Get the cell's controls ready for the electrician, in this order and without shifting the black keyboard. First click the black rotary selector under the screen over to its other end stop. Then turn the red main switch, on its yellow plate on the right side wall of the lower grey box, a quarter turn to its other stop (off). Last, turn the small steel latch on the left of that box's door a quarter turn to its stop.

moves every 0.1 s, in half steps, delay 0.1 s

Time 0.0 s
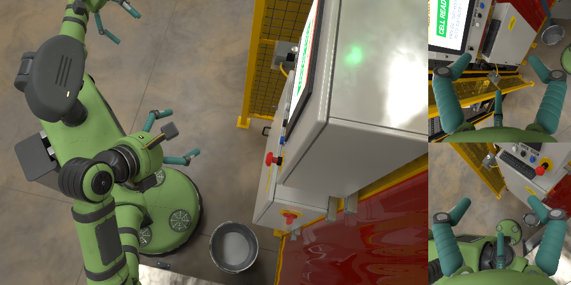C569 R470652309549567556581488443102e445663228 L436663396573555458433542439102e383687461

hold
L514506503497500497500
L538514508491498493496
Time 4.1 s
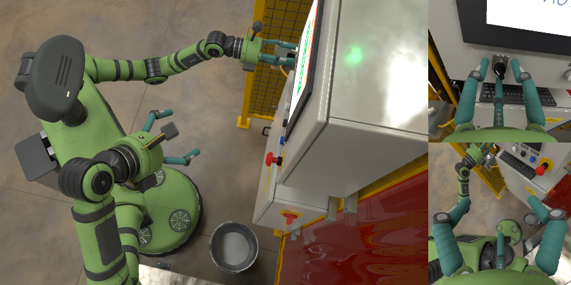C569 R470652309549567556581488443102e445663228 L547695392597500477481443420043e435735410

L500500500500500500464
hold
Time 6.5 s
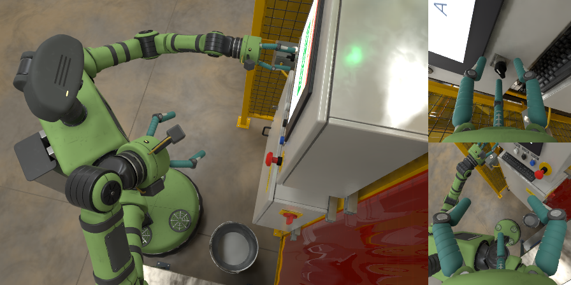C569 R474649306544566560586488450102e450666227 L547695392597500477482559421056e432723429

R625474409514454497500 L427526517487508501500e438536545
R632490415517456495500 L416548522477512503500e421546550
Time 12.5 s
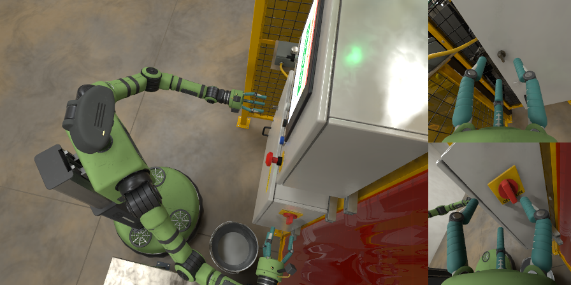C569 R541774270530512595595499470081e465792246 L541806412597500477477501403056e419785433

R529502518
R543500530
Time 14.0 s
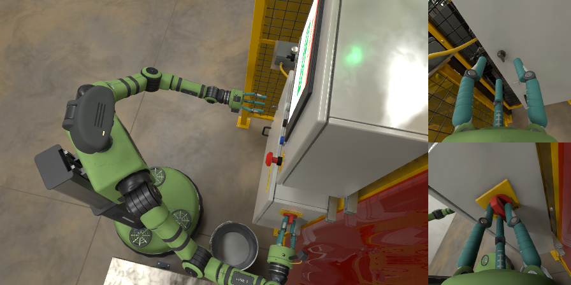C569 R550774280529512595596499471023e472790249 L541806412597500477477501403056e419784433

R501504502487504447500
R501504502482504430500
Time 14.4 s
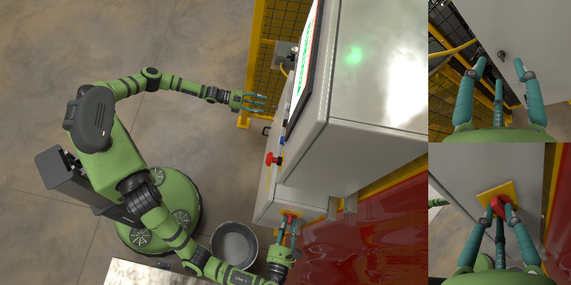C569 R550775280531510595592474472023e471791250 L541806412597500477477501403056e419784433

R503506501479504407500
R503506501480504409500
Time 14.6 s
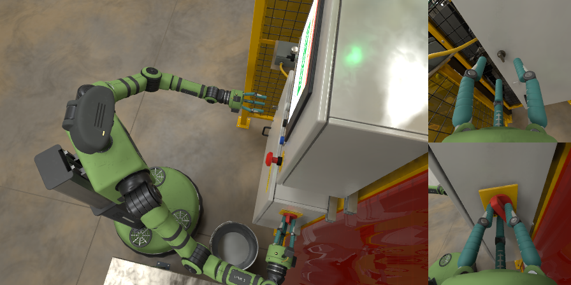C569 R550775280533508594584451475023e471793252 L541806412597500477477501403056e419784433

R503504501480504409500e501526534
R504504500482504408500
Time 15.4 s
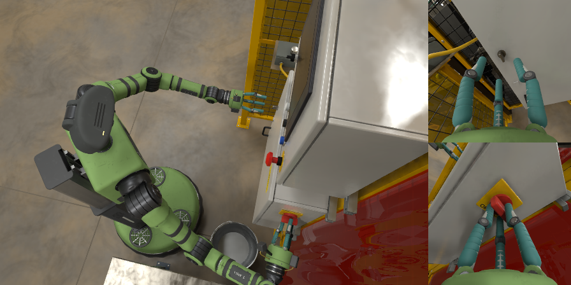C569 R551776280535496594511401492023e472797259 L541806412597500477477501403056e419784433

hold
hold
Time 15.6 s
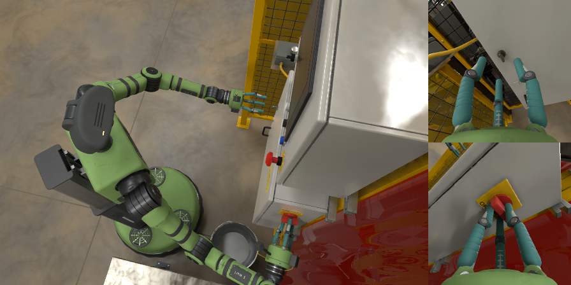C569 R551776279535495594499400495023e473797259 L541806412597500477477501403056e419784433

R501502502504500494500
hold
hold
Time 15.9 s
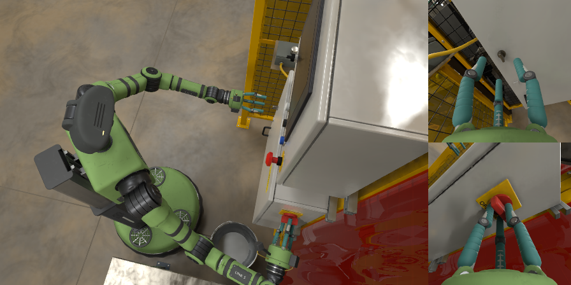C569 R551776279534495594498400495023e473797259 L541806412597500477477501403056e419784433

hold
R502500499500500500500
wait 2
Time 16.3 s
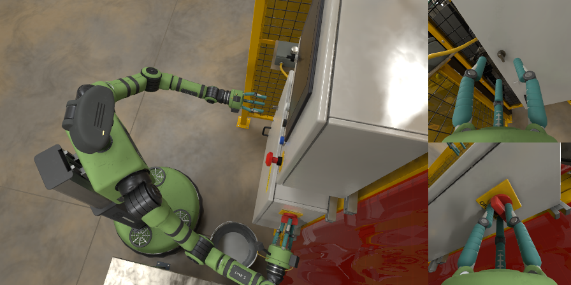C569 R551776279534495594498400496023e473797259 L541806412597500477477501403056e419784433

hold
R502500499502500499538 L521502493498500501480
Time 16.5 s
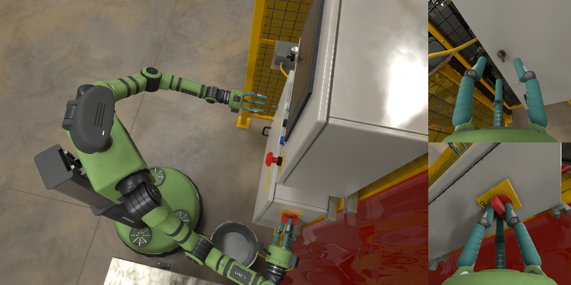C569 R551776279534496594498400496023e473797259 L541806412597500477477501403056e419784433

R500500500502500499540 L542502487
R496502491505500496540 L558502483
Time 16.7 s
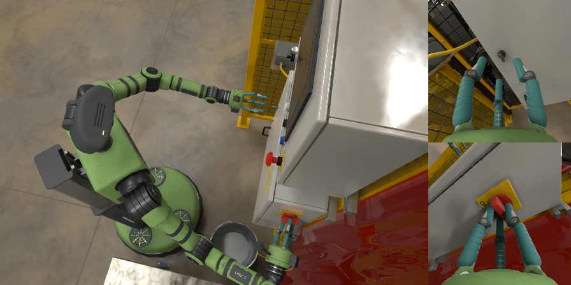C569 R551776279534496594498400496024e473797259 L541806412597500477477500403052e420784433

R487502479505500496540 L560502482
R465500452505500496520 L547500487
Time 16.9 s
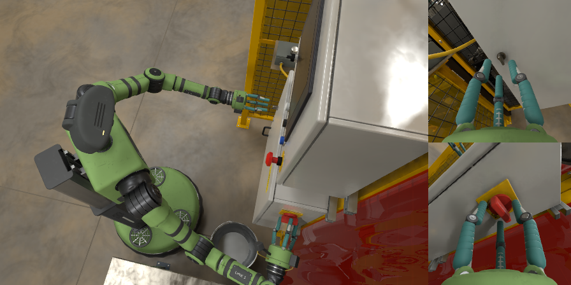C569 R551776279534495594498400496063e473797259 L545806411597500477477500403036e424782430

R438496433503500497516 L533498491500500500464
R406492439 L519498494
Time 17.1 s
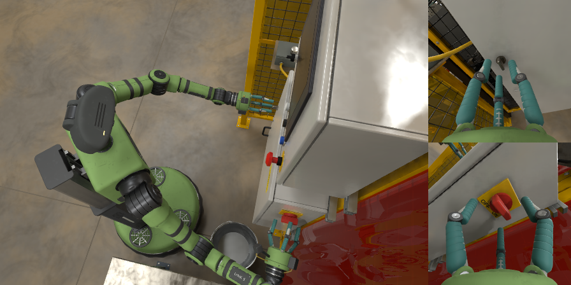C569 R550776277534493594497400494083e472797259 L550807409597500477477500403036e429780426

R382490460500500500509 L509498496504500498500
R377490484 L506500498520500496500
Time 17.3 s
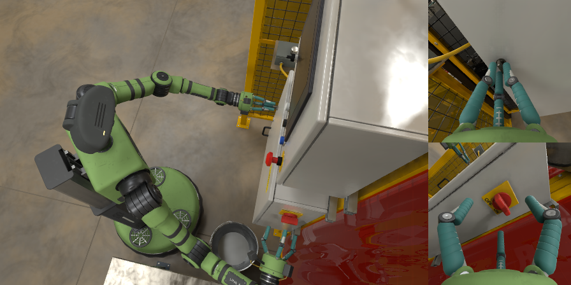C569 R544775271535492594496400494095e469798256 L551806409597500477477500403012e431779424

R386490495e415542503 L506498498543500489500
R407494500e422530495 L506498498575500482500
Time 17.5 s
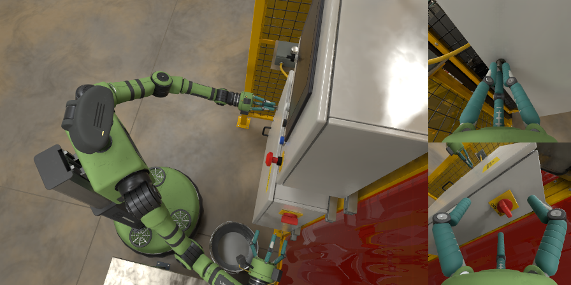C569 R534774269535493593496400494102e462802256 L551806409597500477477502403012e432779423

R428496499e432516487 L506496498602500475500
R457498500e451508486 L505496496620498470500
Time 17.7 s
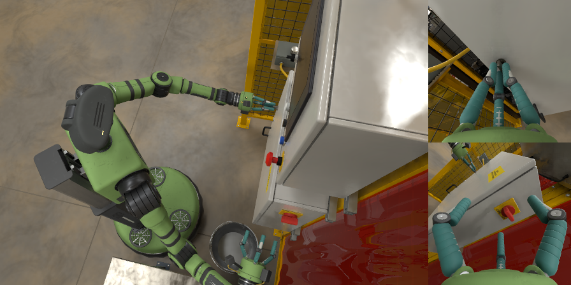C569 R526774269535493593496400494102e456805256 L551806409597500477477517404012e432779423

R478498500 L505496496628498469500
L505498496630500468500
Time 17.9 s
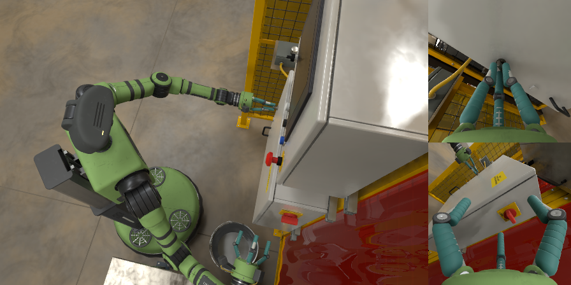C569 R522773269535493593496400494102e451805255 L551806409597500477479546413012e431780423

L505498496630500468500
L505498496620500470500e500504496
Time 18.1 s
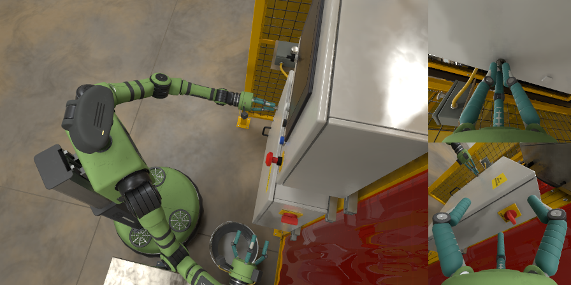C569 R521773269535493593496400494102e450806254 L551806409597500477484573433012e430782423

L505500496606500474500
L505500496584500478500
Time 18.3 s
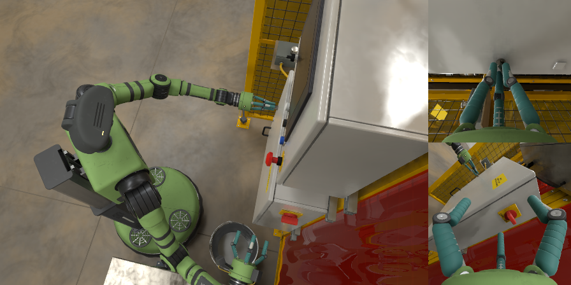C569 R520773269535493594496400494102e450806254 L551806408597500477491591461012e430782422

L505500496565500484500e504496498
L506500498541500490500
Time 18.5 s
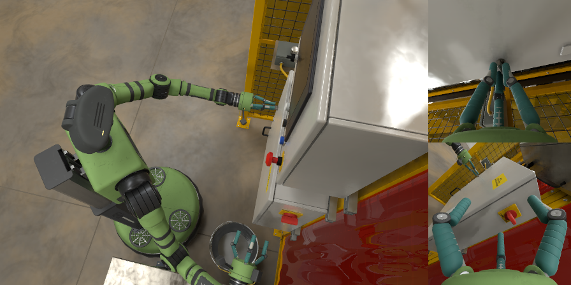C569 R520773269534493594496400494102e450806254 L551806408597500477496599484012e430783422

hold
hold
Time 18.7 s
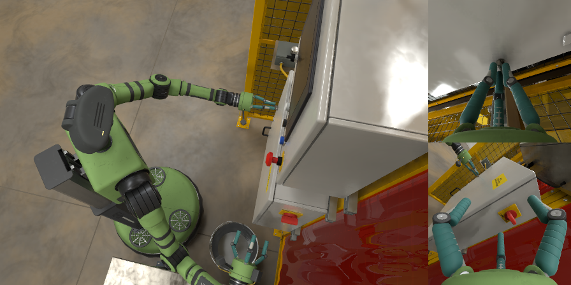C569 R520773269534493594496400494102e450806254 L551806408597500477500600498012e430782423

hold
hold
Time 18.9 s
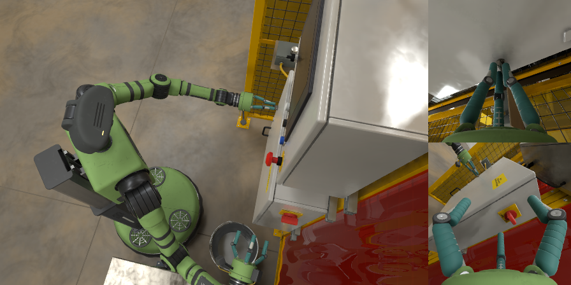C569 R520773269534493594496400494102e450805254 L551806408597500477500600501012e430782423

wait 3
R504504500
hold
hold
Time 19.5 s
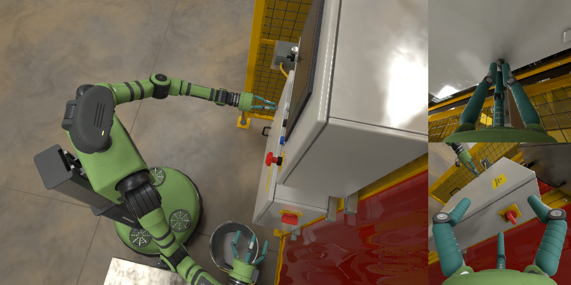C569 R520773269534493594496400494102e450806254 L551806408597500477500600501012e430782423

hold
R504502498
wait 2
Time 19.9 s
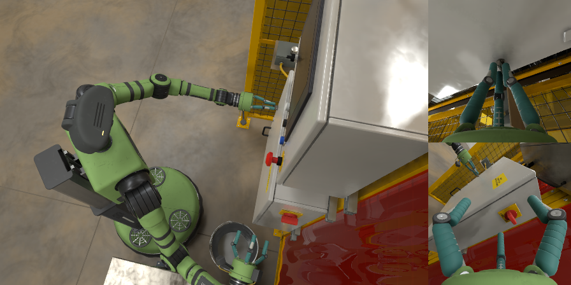C569 R521773269534493594496400494102e450806254 L551806408597500477500600501012e430782423

L502502499500500500500
hold
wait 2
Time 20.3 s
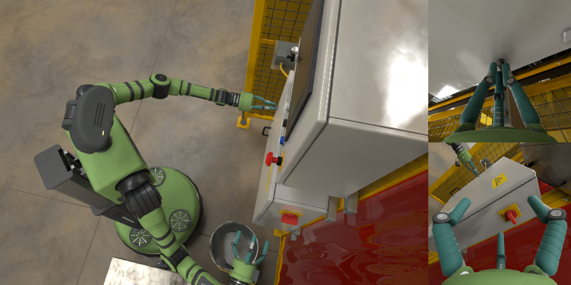C569 R521773269534493594496400494102e450805254 L551806408597500477500600501012e430782423

hold
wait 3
L502500499500500500529
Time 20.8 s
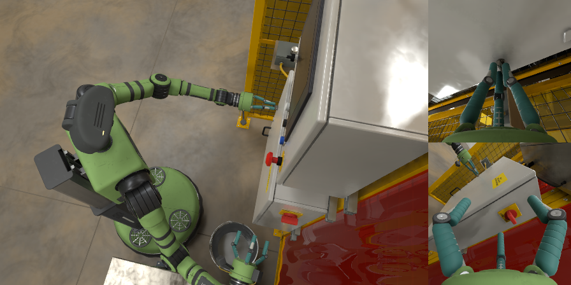C569 R521773269534493594496400494102e450805254 L551806408597500477500600500012e430782423

hold
hold
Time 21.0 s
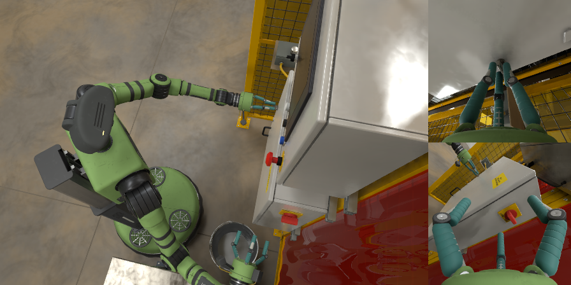C569 R521773269534493594496400494102e450805254 L551806408597500477500600500023e430782423

hold
L498500501500500500520
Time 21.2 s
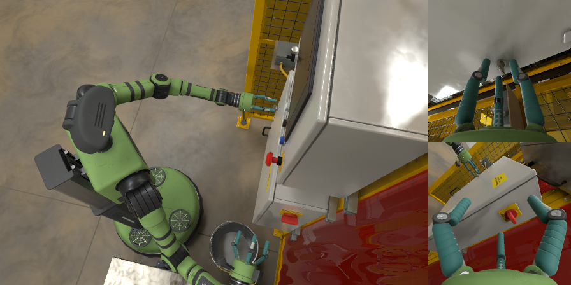C569 R521774269534493594496400494102e450805254 L552806408597500477500600500041e430782423

L493500503502500499500
L481500506504500498530
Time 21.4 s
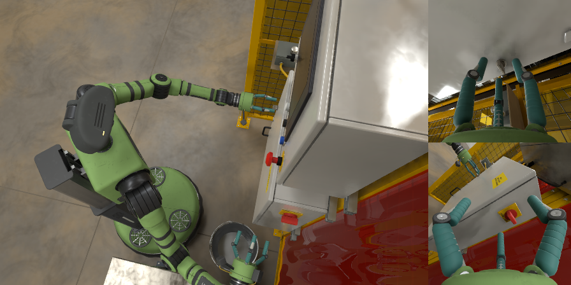C569 R521774269534493594496400494102e450805254 L551806408597500477500600500061e430782423

L457502511
L430502518502500499531
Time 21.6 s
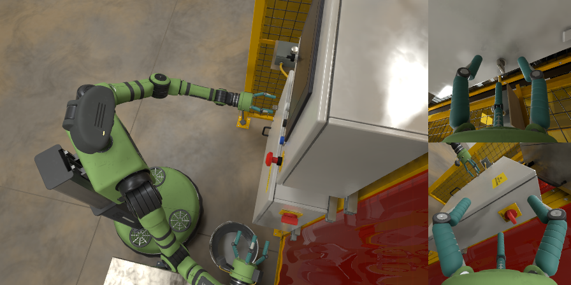C569 R521774269534493594496400494102e450805254 L550806408597500477501600502081e429783424

L403500523
L386498528
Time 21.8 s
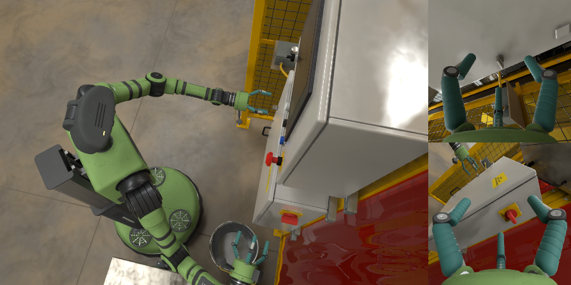C569 R521774269534493594496400494102e450805254 L545806410597500477501600502100e424785427

L388496527
L403496523
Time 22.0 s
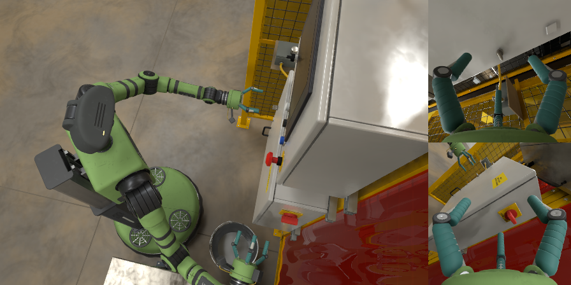C569 R521774269534493594496400494102e450805254 L536806412597500477500600502102e415789432

L431498516
hold
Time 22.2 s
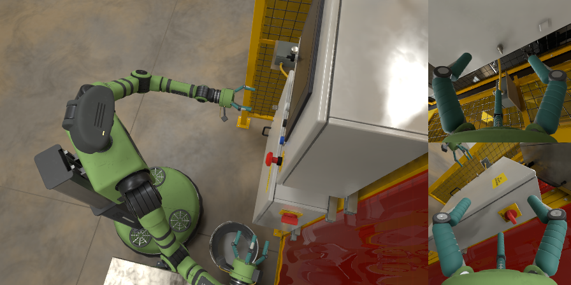C569 R521773269534493594496400494102e450805254 L529806414597500477501600502102e407792436

L482500503
hold
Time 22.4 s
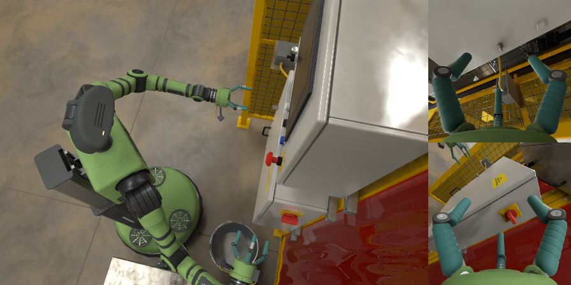C569 R521773269534493594496400494102e450805254 L526806414597500477501600502102e402793437

hold
hold
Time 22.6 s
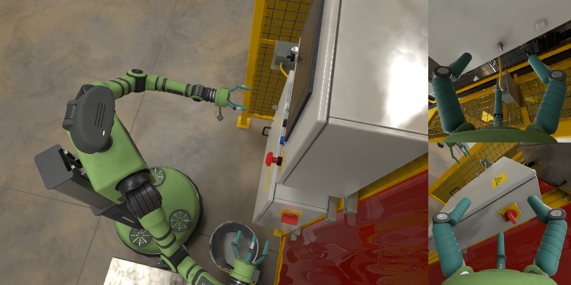C569 R521774269534493594496400494102e450805254 L525806414597500477501600502102e401793437

hold
hold
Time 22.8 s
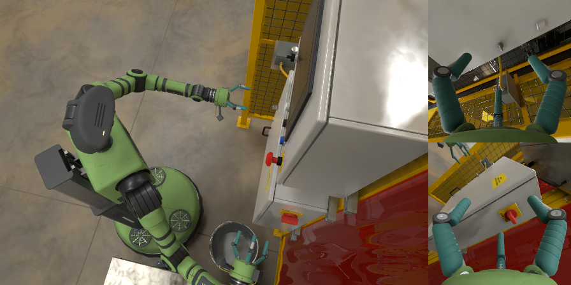C569 R521774269534493594496400494102e450805254 L525805414597500477501600502102e401793437

hold
hold
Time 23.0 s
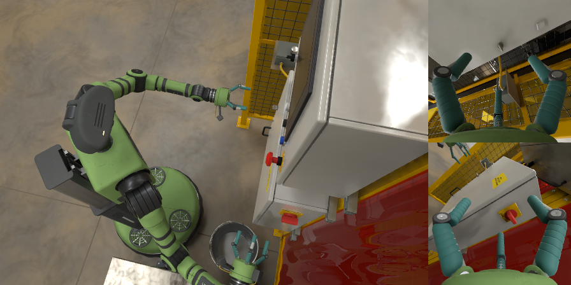C569 R521774269534493594496400494102e450805254 L525806414597500477501600502102e401793437

hold
hold
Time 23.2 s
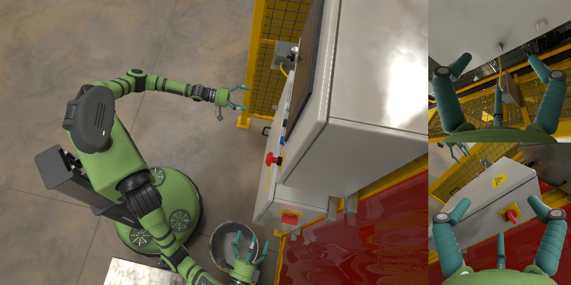C569 R521774269534493594496400494102e450805254 L525806414597500477501600502102e401793437

done
